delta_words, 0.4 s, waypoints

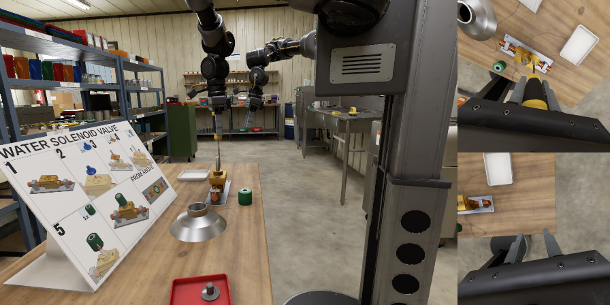R 82 133 1084, -24 97 -2, -6 0 100, 38. L -40 123 834, 1 100 0, -18 0 98, 30. Camera 336, -1 23 97, 100 3 0

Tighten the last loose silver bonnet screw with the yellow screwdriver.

R down 1 L left 1 down 1 away 2 ccw 54 close 30
